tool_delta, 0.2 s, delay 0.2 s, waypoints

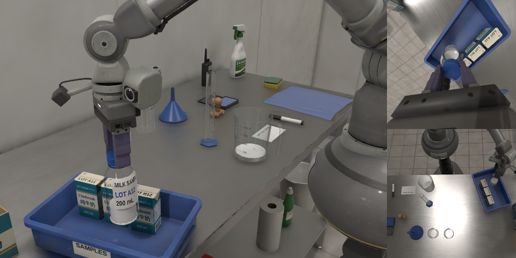R -142 356 641, 0 100 0, -50 0 87, 41. Camera 594, 0 42 91, 100 -1 0

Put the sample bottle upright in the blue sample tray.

R500500513501501500490
